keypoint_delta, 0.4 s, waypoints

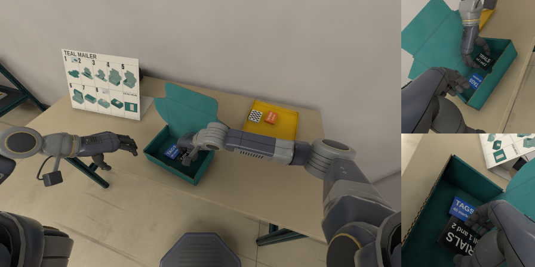R -52 587 345, 0 100 0, -77 0 63, 48, tips 15 15 124, 21 78 125, 4 78 125, -13 78 122, -28 74 109. L -261 472 259, 10 99 7, -82 12 -56, 76, tips 15 -1 124, 21 -92 125, 4 -93 125, -13 -92 121, -28 -94 107. Base. Head 0 52. Camera 1491, 0 79 61, 100 0 0

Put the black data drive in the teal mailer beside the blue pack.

R500535500489500510512500491t501529493i500484497m500492498r500495499l500500500 L500500500496501498504500502t500500500i500500500m500500500r500500500l500501500 B500500500
